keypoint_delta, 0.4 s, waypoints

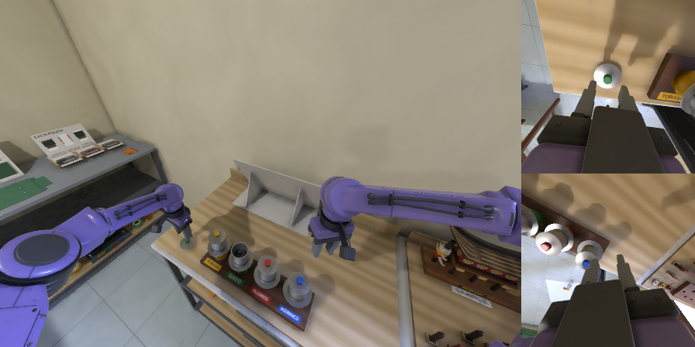R 175 472 289, 0 100 1, 98 0 18, 32. L -314 628 459, 0 100 0, 85 0 -52, 42. Base. Camera 714, 0 58 81, 100 0 0

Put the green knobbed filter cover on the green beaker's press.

R500500500502501500502500500 L500545502499500501499499501 B500500500
